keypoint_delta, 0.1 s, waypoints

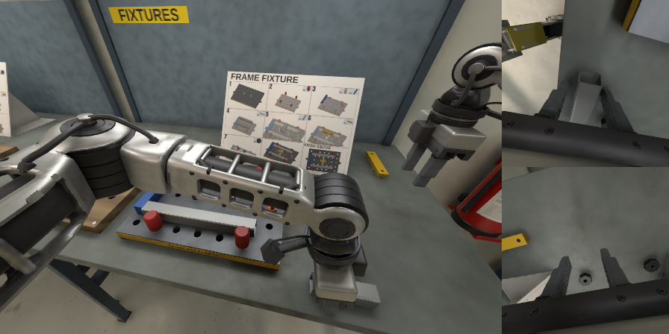R 357 260 322, 0 100 0, -20 0 -98, 46. L 137 375 141, 19 98 -4, 19 0 98, 52. Base. Head -6 37. Camera 393, 0 61 80, 100 0 0

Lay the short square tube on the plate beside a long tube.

R499500499502500502502500502 L500499500493500466506501535 B500500500
